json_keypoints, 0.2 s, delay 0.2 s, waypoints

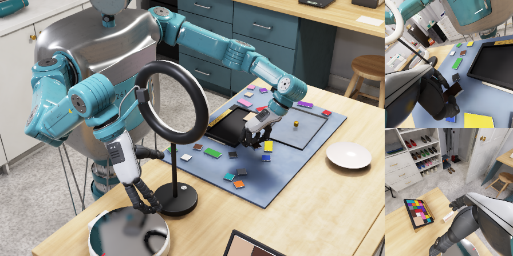R 631 -432 329, 25 61 -75, 50 -75 -44, 96, tips 15 -12 123, 21 106 124, 4 106 125. L 546 124 49, -4 3 -100, 46 89 0, 12, tips 17 -27 107, 17 -65 108, 6 -44 68. Base. Camera 1172 -1025 1010, -50 66 -57, 80 60 -1
{"right": {"points": [601.3, -504.9, 419.2, 602.4, -388.6, 354.1, 660.2, -475.5, 303.3], "thumb": [15.0, -11.9, 123.1], "index": [21.2, 105.6, 124.2], "middle": [4.0, 106.2, 125.3]}, "left": {"points": [551.0, 120.6, 168.5, 553.2, 137.9, 48.7, 538.5, 109.3, 48.6], "thumb": [17.4, -27.2, 106.9], "index": [17.5, -65.0, 108.2], "middle": [6.3, -43.9, 67.6]}, "base": [0.0, 0.0, 0.000]}

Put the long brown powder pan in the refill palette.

{"right": {"points": [601.3, -504.5, 419.7, 602.4, -388.4, 354.2, 660.1, -475.5, 303.6]}, "left": {"points": [509.3, 167.5, 166.1, 509.8, 185.6, 47.0, 493.1, 174.7, 47.0], "thumb": [17.3, -32.9, 104.3], "index": [18.4, -58.2, 105.8], "middle": [6.3, -43.9, 63.7]}, "base": [-0.7, 0.1, 0.000]}
